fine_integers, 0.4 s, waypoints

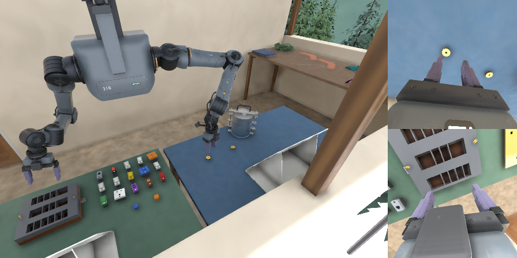R 249 -427 150, 17 -18 -97, -1 -98 18, 94. L 266 388 83, 0 0 -100, -46 89 0, 45. Base. Camera 1008 37 835, -76 26 -60, 34 94 -3
24897,-42706,14990,29509,35,2556,9400,26645,38845,8255,7441,-30508,-10,4484,0,0,0

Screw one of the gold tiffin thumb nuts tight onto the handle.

24923,-42690,14961,29522,38,2566,9400,27534,37019,6852,7387,-30538,3,4483,25,46,-1
